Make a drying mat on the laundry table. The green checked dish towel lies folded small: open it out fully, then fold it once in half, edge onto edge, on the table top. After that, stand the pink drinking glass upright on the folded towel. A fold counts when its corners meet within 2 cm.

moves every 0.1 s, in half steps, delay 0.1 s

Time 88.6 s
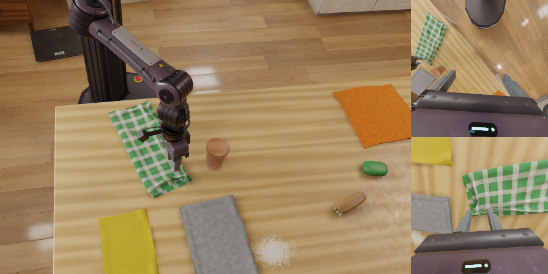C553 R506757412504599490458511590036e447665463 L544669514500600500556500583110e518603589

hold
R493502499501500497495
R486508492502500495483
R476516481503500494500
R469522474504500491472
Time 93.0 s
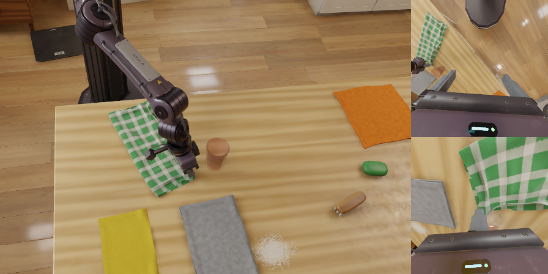C553 R519767410528596493462518591000e449673465 L544669514500600500556500583110e518603589

R493450516504524500500
R492448518507528501514
R494448517507532501500
R495450519507532501526
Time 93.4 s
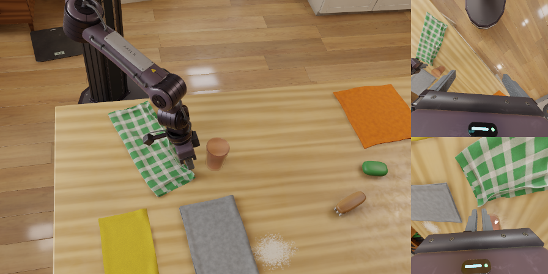C553 R518756412527596491478515596010e442668462 L544669514500600500556500583110e518603589

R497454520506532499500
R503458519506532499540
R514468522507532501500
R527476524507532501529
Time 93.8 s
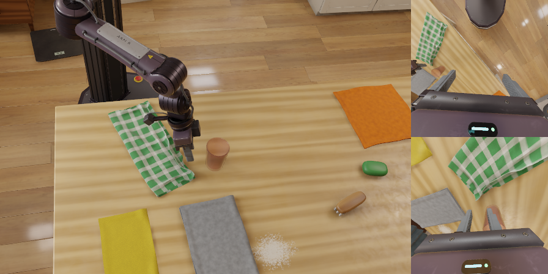C553 R518746416525596489503510599041e438665461 L544669514500600500556500583110e518603589

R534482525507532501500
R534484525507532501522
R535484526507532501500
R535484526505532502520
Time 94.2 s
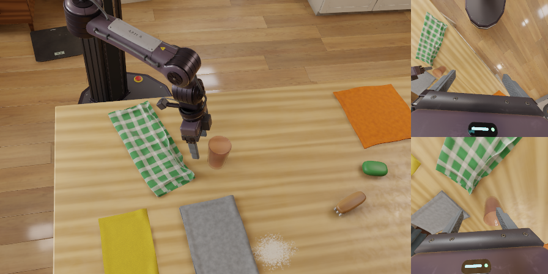C553 R525742420522597489528505596084e445665463 L545670514500600500556500583110e518603589

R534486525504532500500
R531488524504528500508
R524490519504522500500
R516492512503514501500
